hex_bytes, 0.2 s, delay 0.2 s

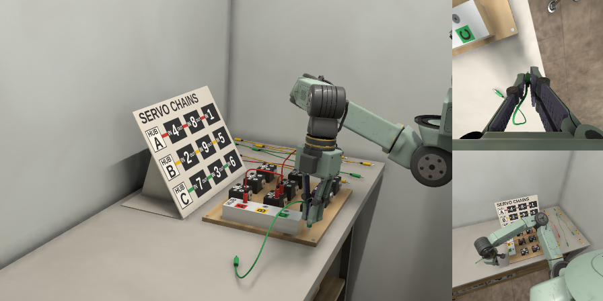R 201 488 1102, -5 100 -6, 74 0 -67, 9. Base. Camera 604, 1 30 95, 100 -3 0

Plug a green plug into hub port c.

8EA6DA7B98047C77CCF58800800800
